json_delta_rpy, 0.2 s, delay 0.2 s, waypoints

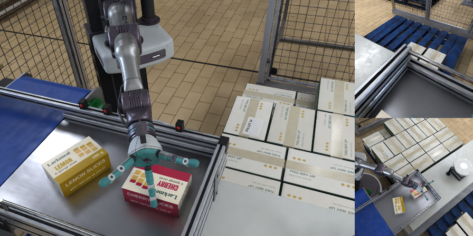R 783 -156 950, 96 -21 -21, -29 -82 -49, 119, tips 0 -101 100, 85 49 103, -86 50 101. Camera 1161 -248 1480, -70 28 -66, 41 91 -4

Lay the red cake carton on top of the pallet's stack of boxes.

{"arm": {"position": {"x": 0.7, "y": -0.1, "z": -2.5}, "thumb": {"thumb_x": 0.0, "thumb_y": -0.3, "thumb_z": -0.8}, "index": {"index_x": 3.5, "index_y": 1.5, "index_z": -4.6}, "middle": {"middle_x": -1.4, "middle_y": 0.6, "middle_z": -1.2}}}
